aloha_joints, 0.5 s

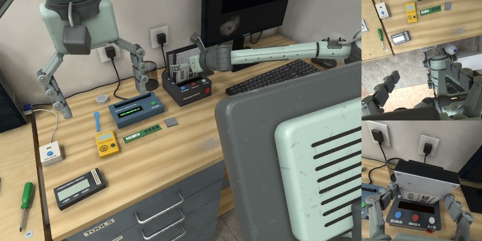R joints 117 37 -117 93 -130 49 -102, 790 -169 132, 87 0 -49, 0 -100 0, 101. L joints 145 38 -102 84 -47 115 -128, 445 184 329, 0 0 -100, 0 -100 0, 116. Torso joints 204. Camera 97 219 579, 66 -33 -68, -48 -88 -4
[2.530, 0.656, -1.784, 1.474, -0.829, 2.012, -2.234, 1.00, 2.034, 0.645, -2.034, 1.622, -2.263, 0.863, -1.785, 0.87, 0.204]

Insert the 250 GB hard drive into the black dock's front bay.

[2.530, 0.658, -1.784, 1.476, -0.829, 2.011, -2.234, 1.00, 2.006, 0.601, -2.062, 1.539, -2.138, 0.832, -1.868, 0.76, 0.205]
